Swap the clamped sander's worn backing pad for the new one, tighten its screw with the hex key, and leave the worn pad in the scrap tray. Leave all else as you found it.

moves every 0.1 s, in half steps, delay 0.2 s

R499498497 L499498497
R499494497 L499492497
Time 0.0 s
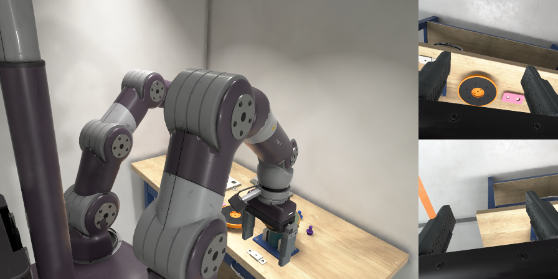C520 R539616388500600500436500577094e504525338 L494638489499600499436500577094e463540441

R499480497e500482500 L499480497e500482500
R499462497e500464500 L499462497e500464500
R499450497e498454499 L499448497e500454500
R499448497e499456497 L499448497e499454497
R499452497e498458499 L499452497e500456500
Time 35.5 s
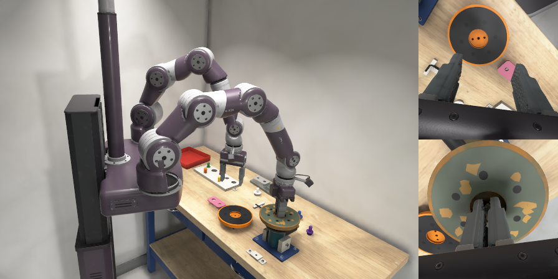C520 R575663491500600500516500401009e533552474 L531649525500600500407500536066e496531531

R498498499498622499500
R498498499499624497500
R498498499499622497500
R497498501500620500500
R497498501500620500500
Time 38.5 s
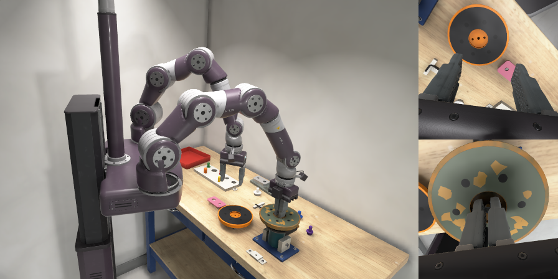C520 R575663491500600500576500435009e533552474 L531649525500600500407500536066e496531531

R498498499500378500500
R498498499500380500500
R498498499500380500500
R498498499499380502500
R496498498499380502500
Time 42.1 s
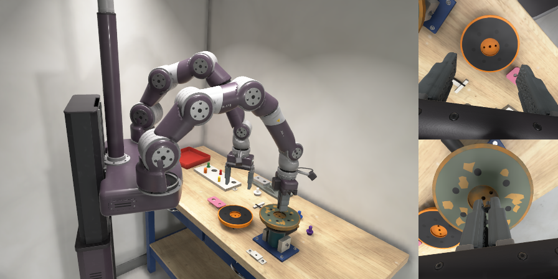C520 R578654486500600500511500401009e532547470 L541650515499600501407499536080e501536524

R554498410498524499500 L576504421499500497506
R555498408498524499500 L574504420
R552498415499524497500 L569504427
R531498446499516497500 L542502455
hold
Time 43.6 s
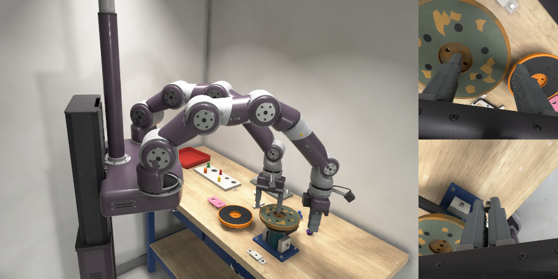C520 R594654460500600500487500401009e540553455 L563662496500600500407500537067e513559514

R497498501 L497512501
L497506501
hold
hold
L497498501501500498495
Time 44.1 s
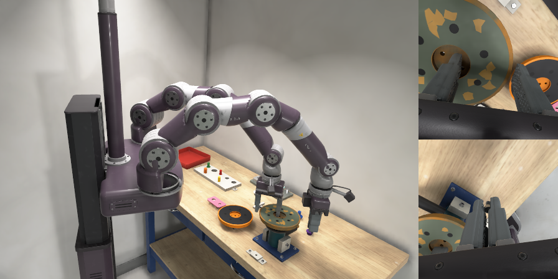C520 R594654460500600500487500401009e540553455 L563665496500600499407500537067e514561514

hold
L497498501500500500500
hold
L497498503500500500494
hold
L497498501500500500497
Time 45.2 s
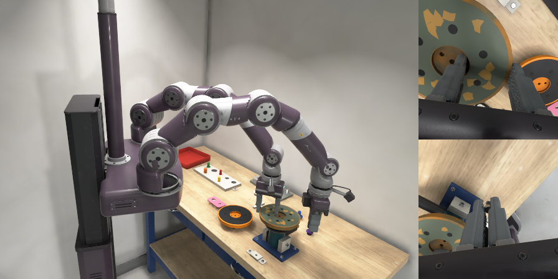C520 R594654460500600500487500401009e540553455 L563665496500600499407500537056e514561514

L494474509
L483470521
L471472540
L461478564
L455488585500502500500
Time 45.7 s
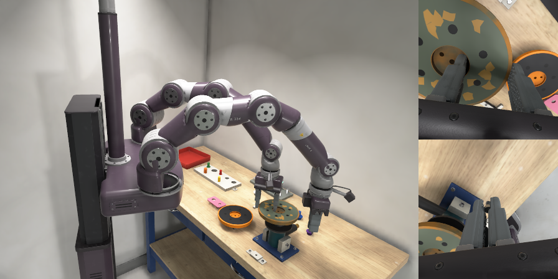C520 R594654460500600500487500401009e540553455 L560660500500600499407500537056e511554517

L453498600500504500500
L451502605
L451504605502504501500
L451504605
L450504607502504501500
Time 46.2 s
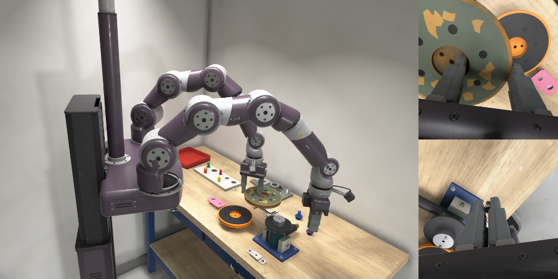C520 R594654460500600500487500401009e540553455 L548659525500600499408501540056e507544531

L450502607
L448504606503504499500
L448504606503504499500
L450504607502504501500
L450504607
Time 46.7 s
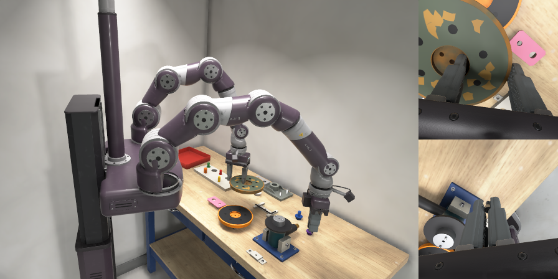C520 R594654460500600500487500401009e540553455 L535661553501600499410502543056e503540548

L450502607502504501500
L451502605
L451504605502504501500
L448504606502504501500
L449502604502504501500
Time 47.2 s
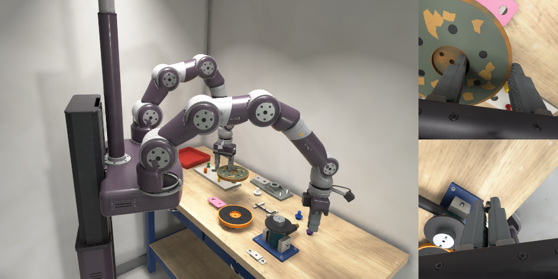C520 R594654460500600500487500401009e540553455 L523662581501600498411501546056e496540567

L451502605504504500500
L451504605
L450504607502504501500
L451502605
L450502607502504501500
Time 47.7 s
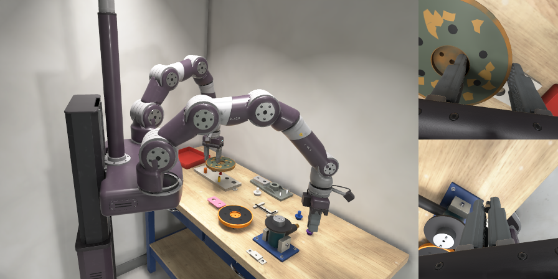C520 R594654460500600500487500401009e540553455 L510663608501600498413501549056e487544585

L450502607
L449502604502504501500
L451502603
L451502605503504499500
L451502605503504499500
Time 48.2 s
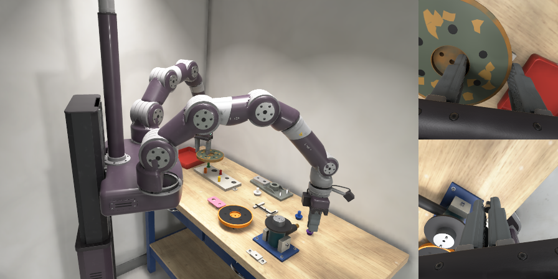C520 R594654460500600500487500401009e540553455 L497665636500600498415501552056e477551599

L460500581
L480498539
hold
hold
hold
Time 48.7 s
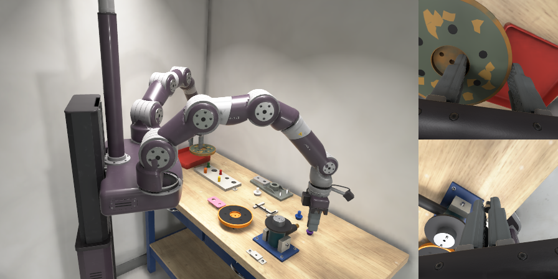C520 R594654460500600499487499401009e540553455 L489666653501600499415501553056e471558607

hold
hold
L498496499
hold
hold
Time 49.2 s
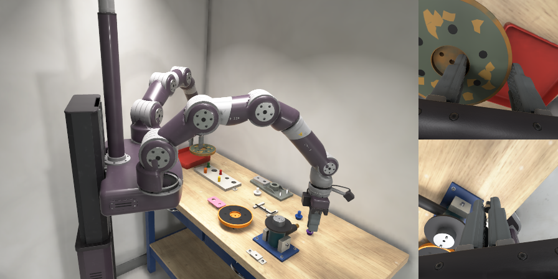C520 R594654460500600499487500401009e540553455 L489665653501600499415501553056e471558607

hold
L490508509500456500500
L480522522500412500500
L478528528500396500500
L478528528500394500500
L478526528500394500500
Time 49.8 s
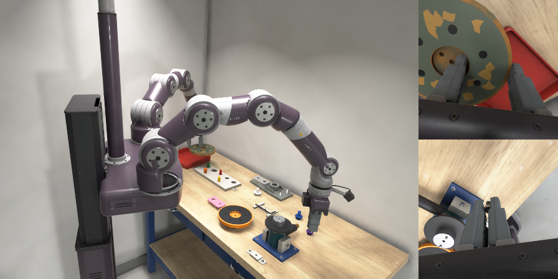C520 R594654460500600500487500401009e540553455 L486670657500600499400500505056e469563609

L479526526501394498500
L479526526503392499500
L480526528503394499500
L478528528501394498500
L481528527501398498500
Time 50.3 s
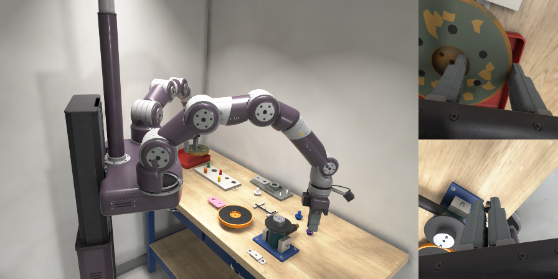C520 R594654460500600500487500401009e540553455 L481678664500600499442499419056e466574614

L484536519503422499500
L488544513502450501500
L496548505502474501500
L498548499
L500536500503500499500
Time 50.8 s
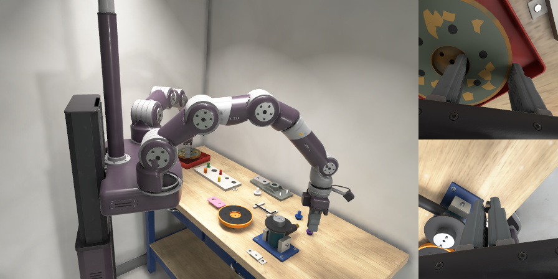C520 R594654460500600500487500401009e540553455 L477689669499600499501499400056e464589616

L499524497
L499510497
hold
hold
hold
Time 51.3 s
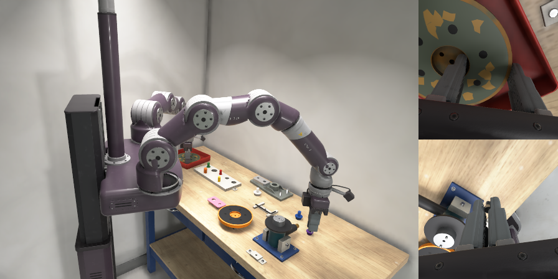C520 R594654460500600500487500401009e540553455 L477695669500600500501500400056e464595615

hold
L499498497500500500510
L499498497500500500508
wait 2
L499484497
L499462497
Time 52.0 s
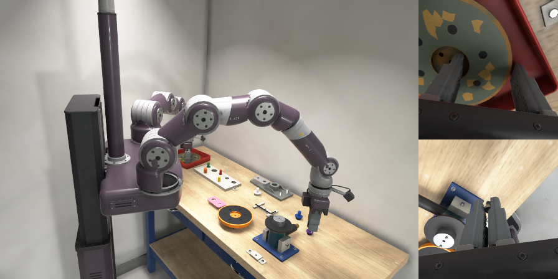C520 R594654460500600500487500401009e540553455 L477695669500600500501500400064e464595615

L504444484
L511440463
L517440438
L523444417
L531456403497506501503
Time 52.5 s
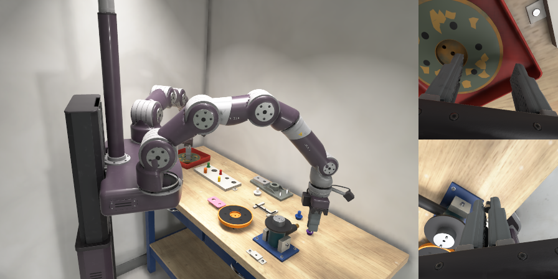C520 R594654460500600499487500401009e540553455 L479684665500600501501501400064e466576614

L532472394497514501500
L533488393498520499500
L534496391498522499500
L534500391497524501505
L535502389497524501500
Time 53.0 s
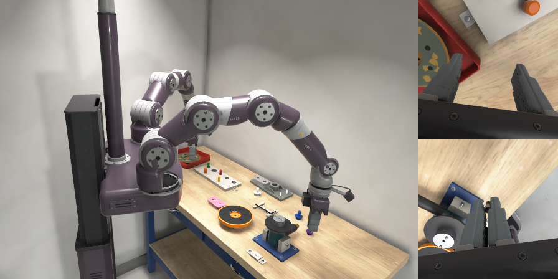C520 R594654460500600500487500401009e540553455 L488676639500600501490501401067e474558603

L535502389498524499500
L535500389498524499500
L535500389498526499505
L535502389498526499500
L534502391498524499500
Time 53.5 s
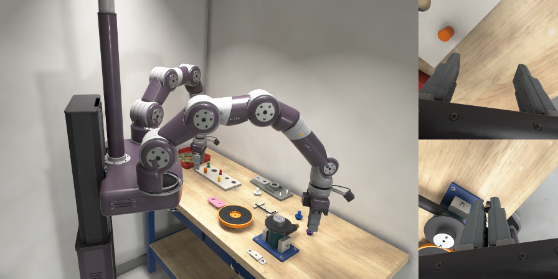C520 R594654460500600500487500401009e540553455 L497677610500600501468501405077e485552590

L534502391497524501500
L535502389497524501505
L535502389498524499500
L535500389498524499500
L533500388498524499500
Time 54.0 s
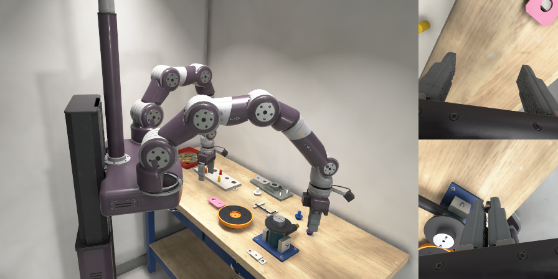C520 R594654460500600500487500401009e540553455 L507677582499600501448500415082e497551572

L535502389498524499505
L534502391500524500500
L535500389500526500500
L536500390500526500500
L535500389500524500505
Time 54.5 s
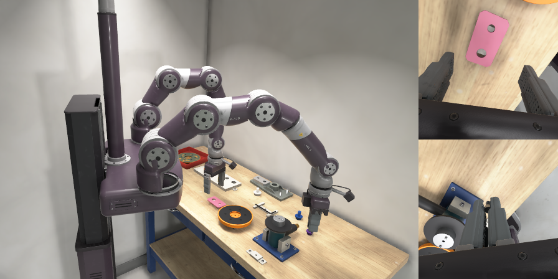C520 R594654460500600500487500401009e540553455 L516678554500600500430500428087e506551548

L533500388498524499500
L533500388498524499500
L534502391498524499500
L526500415496520498500
L511498457
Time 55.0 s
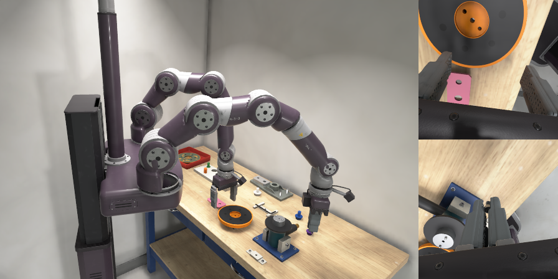C520 R594654460500600500487500401009e540553455 L526678525499600502416500446092e507553525

hold
L498500499
hold
L496508505500500500489
L495524513500502500500
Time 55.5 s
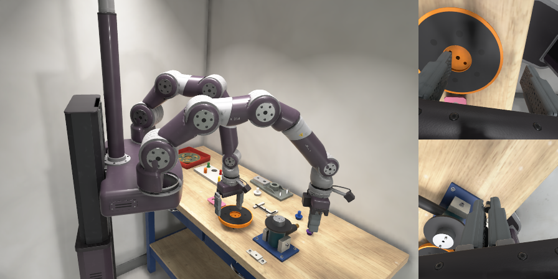C520 R594654460500600500487500401009e540553455 L529678517500600500413500451092e507554522

L492536519500502500483
L490538520
L491532516
L494524509
L497516503
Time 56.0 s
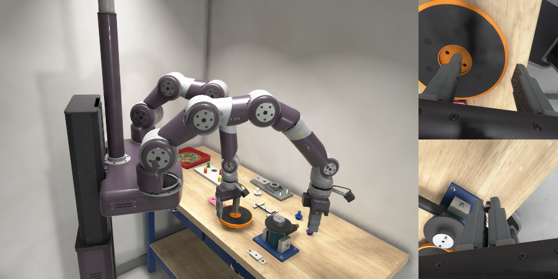C520 R594654460500600500487500401009e540553455 L527686520499600500412500452067e510561524

L497512501
L497508501498502499495
L499504502
L497502501500500500500
L497502501
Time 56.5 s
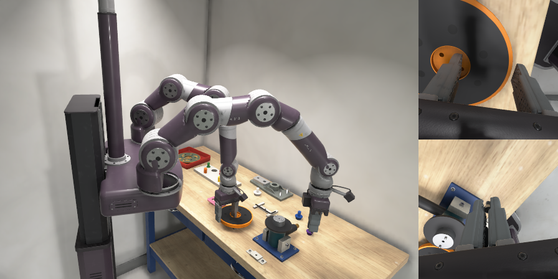C520 R594654460500600500487500401009e540553455 L527690521500600499412500453061e511564524

L497502501500500500494
hold
hold
hold
L497502501500500500490
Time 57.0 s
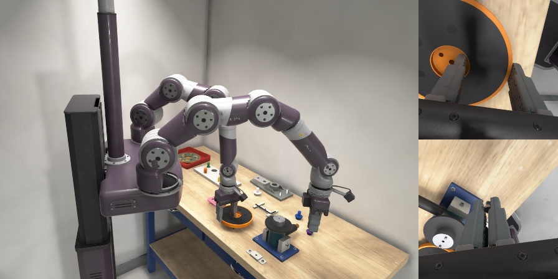C520 R594654460500600500487500401009e540553455 L527690521500600500412500453056e511564524

L497502501500500500490
L497502501500500500490
hold
L497496501
L497488501
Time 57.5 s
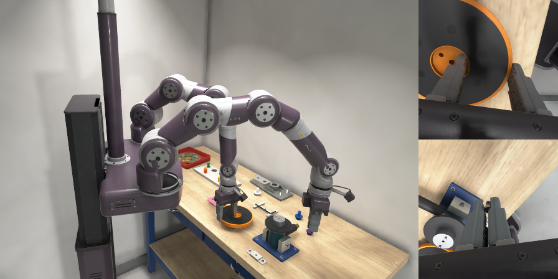C520 R594654460500600500487500401009e540553455 L527690521500600500412500453056e511564524

L497468501
L497444501
L497420501
L497402501
L503398497499504502500
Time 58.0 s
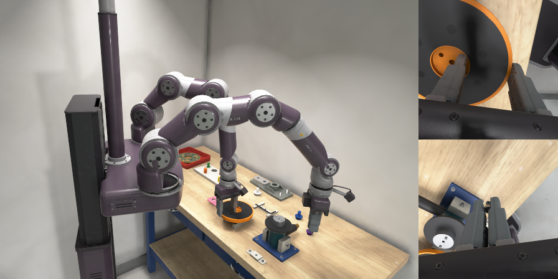C520 R594654460500600500487500401009e540553455 L527679521501600500412500453056e508554525

L513410490499514502500
L534436475500532500500
L560466458500552500500
L576488447502566501500
L582494443501570498500
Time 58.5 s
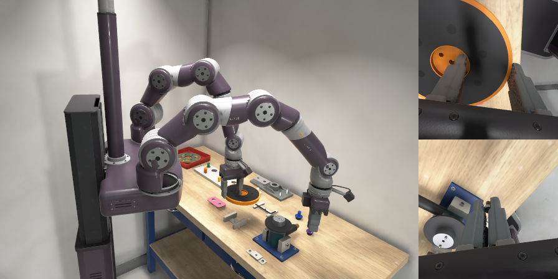C520 R594654460500600500487500401009e540553455 L534660516500600500403500474056e502541524

L582494443499570497500
L579496444499564497500
L576500447499550497500
L570504451499528497500
L552504463499510497500
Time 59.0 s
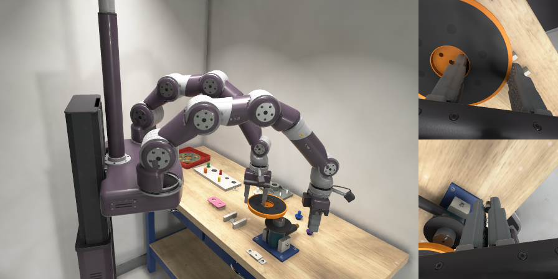C520 R594654460500600500487500401009e540553455 L556660501499600500405499532056e510552516

L522502483
L503498497
L497496503499500497500
hold
hold
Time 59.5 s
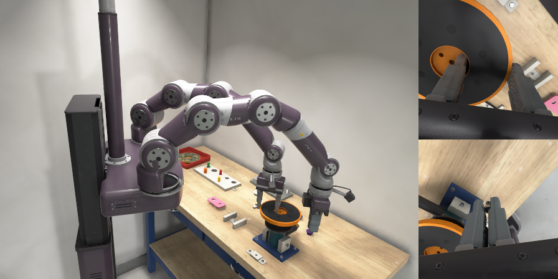C520 R594654460500600500487500401009e540553455 L563661496500600500407500537056e512558514

hold
R497498501
L497498501
L497498503
hold
hold
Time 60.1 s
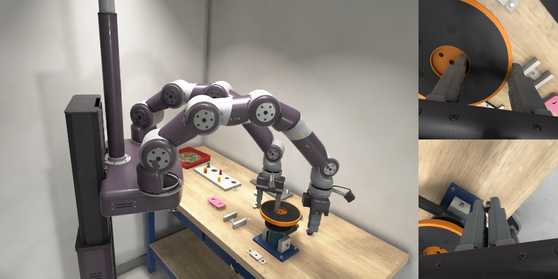C520 R594654460500600500487500401009e540553455 L563661496500600500407500537056e512558514

hold
L498506499
L498512499
L498512499
L497510501
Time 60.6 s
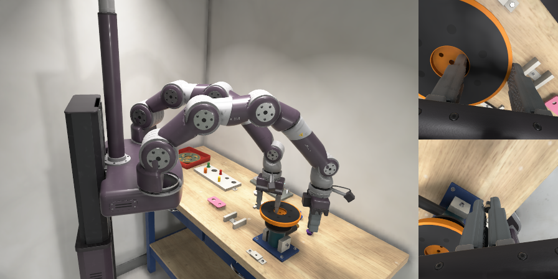C520 R594654460500600500487500401009e540553455 L563662496500600500407500536056e513559514

L497510501
L497508501
hold
hold
hold
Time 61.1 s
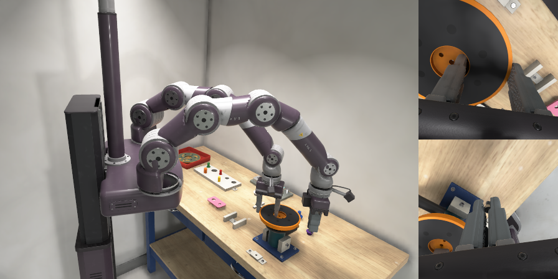C520 R594654460500600500487500401009e540553455 L563665496500600500407500537056e513561514

L499500502498500499510
L499500502498500499508
hold
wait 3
L497492503
L497480503500502500500
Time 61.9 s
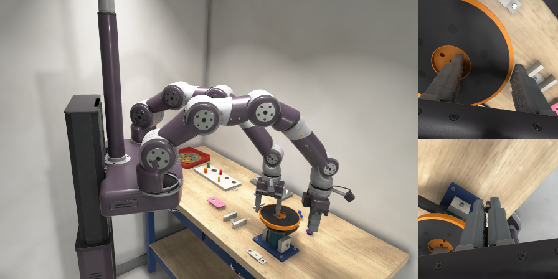C520 R594654460500600500487500401009e540553455 L563665496500600499407501537064e514561514

L500472517500516500500
L500478541503542499500
R485498522500494500500 L503488566503566499500
R464500557500486500500 L505494582500582500500
R450500581500480500500 L506496591500592500500
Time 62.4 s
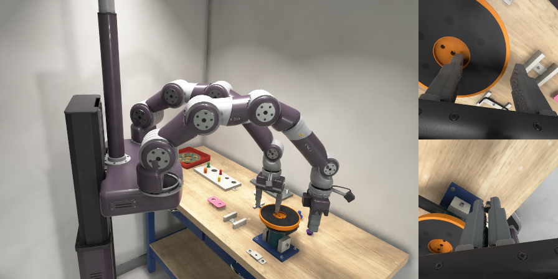C520 R594654460500600500487500401009e539552456 L564661502500600500417500556064e513557519

R442500589500476500500 L505498595503596499500
R443502587500476500500 L506500591503594499503
R444502585502476501500 L506508587503592499500
R453504572502480501500 L506526580503586499509
R466512551501486503500 L507548574503578499500
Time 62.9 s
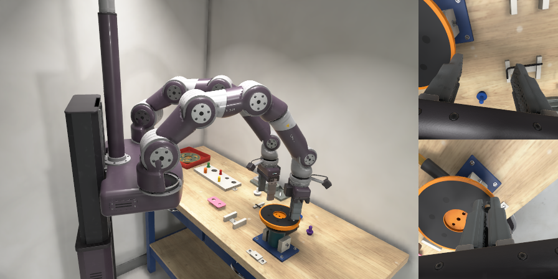C520 R581655481501600499507499400009e533547469 L566661525500600499487501599067e515556532

R480512528501492503500 L505564571503574499509
R491506511 L506572569503572499500
L507574568501572498509
L506572565501570498500
L503556551503554499500
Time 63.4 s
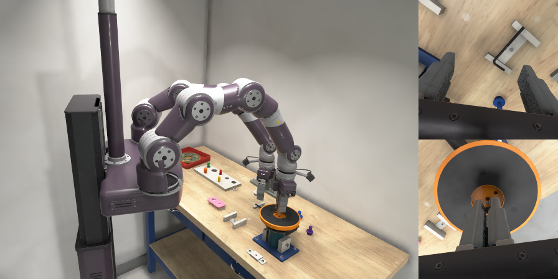C520 R575658491500600500516500401009e531548473 L568676545499600499555501583094e520570544

R498498499 L500528526503526497500
hold
L496498498501500498500
hold
hold
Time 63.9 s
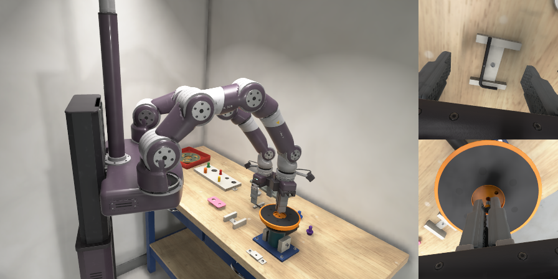C520 R575658491500600500516500401009e531548473 L569686554500600500578500562094e521577548

R500504500499500497500 L498508499500500500478
R497510501 L499518497500502500460
R497510501 L497522497500502500466
R498506499 L498522499500502500472
R498508499 L496522498
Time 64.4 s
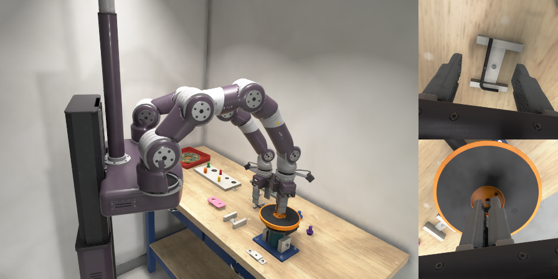C520 R575659491501600499516499401009e532549474 L568689553500600500579500562048e521580548

R498510499 L496520498501500498493
R498510499 L498518499501500498500
R498510499 L498518499
R498508499 L498518499
R497504501501508498500 L498514499
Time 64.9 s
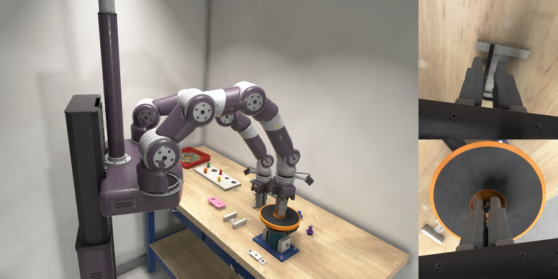C520 R575662491500600499516499401009e533551474 L568695553500600500579500561018e521586548

R498500499501550498500
R498502499501594498500 L498500499500502500482
R498502499500616500500
R500502500500622500500 L498500499500500500500
R500502500501622498500
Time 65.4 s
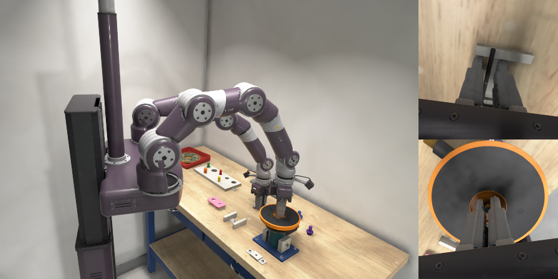C520 R575663491501600500470500405009e533552474 L568697553500600500580500560005e521588548

R500502500501620498500
R500502500501620498500
R500500500502620501500 L498496499
R500502500503622499500 L498486499
R500502500501622498500 L498474499
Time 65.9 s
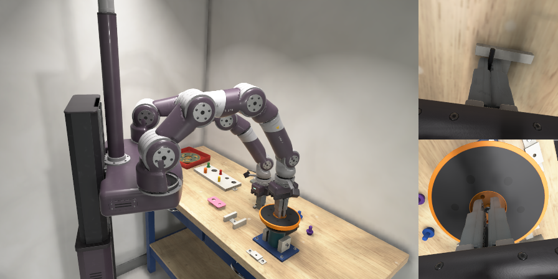C520 R575663491501600499401501485009e533552474 L568697553500600500579500561005e521588548

R500500500501620498500 L496462494497496501500
R500500500500620500500 L492452488493488501500
R500500500500622500500 L483436478485478505500
R500500500501622498500 L475422466478470506500
R500500500501620498500 L473414461473466508500
